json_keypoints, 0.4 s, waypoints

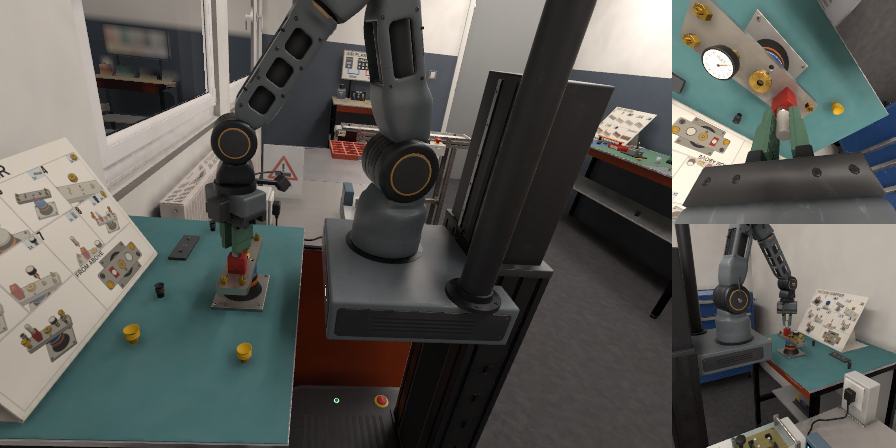R 346 56 147, 0 0 -100, -80 60 0, 16. Base. Camera 234 634 480, -10 -89 -44, -99 6 10
{"arm": {"points": [346.0, 55.5, 267.3, 360.6, 45.2, 147.2, 331.9, 66.7, 147.3]}, "base": [0.0, 0.0, 0.000]}

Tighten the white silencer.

{"arm": {"points": [346.0, 55.6, 267.2, 368.8, 38.8, 147.2, 323.6, 73.3, 147.2]}}
